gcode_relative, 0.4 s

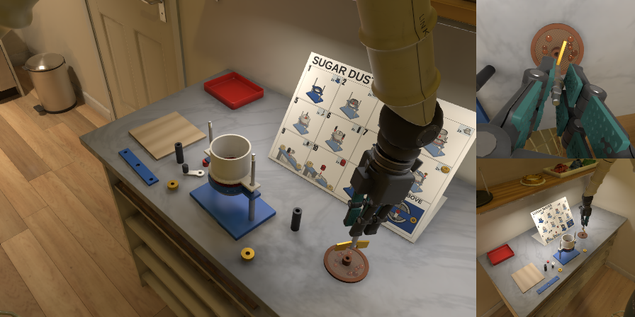R 459 -721 132, -5 9 -99, -85 -52 0, 13. Base. Camera -46 -654 680, 72 25 -65, 33 -94 0

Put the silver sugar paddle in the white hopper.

G91 G1 X-0.2 Y-0.2 Z3.0 A0.0 B0.0 C0.0 S7.0
